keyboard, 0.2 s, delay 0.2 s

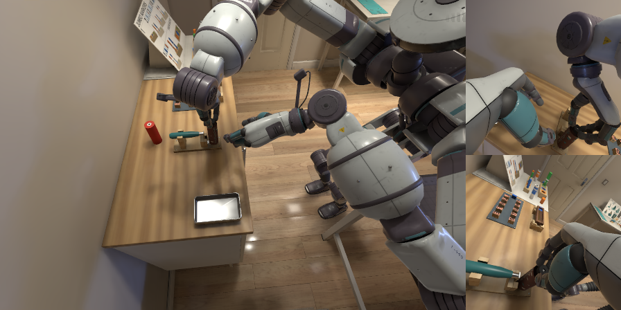R -87 542 523, 1 100 -1, 20 1 98, 15, tips 22 41 152, 34 74 154, 9 77 154. L 6 478 419, -53 64 55, 72 0 70, 36, tips 22 -20 154, 21 -97 155, 8 -55 93. Base. Camera 1556, -1 82 57, 100 2 0

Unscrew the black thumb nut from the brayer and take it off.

R> d1 w1 q23 x15 thumb 0 -1 1
